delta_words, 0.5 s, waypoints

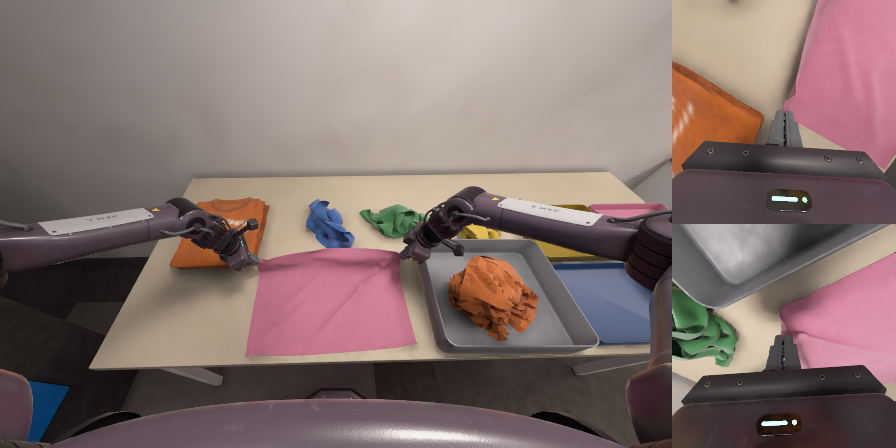R 216 649 411, -26 95 16, -35 6 -93, 2. L -257 659 396, 25 95 19, 44 6 -90, 1. Base. Head 0 50. Camera 756, 0 77 64, 100 0 0

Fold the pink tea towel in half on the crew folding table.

R right 2 up 33 near 47 tipaway 9 ccw 16 tipleft 9 close 2 L left 2 up 33 near 54 tipaway 9 cw 15 tipright 9 close 1 B500500500
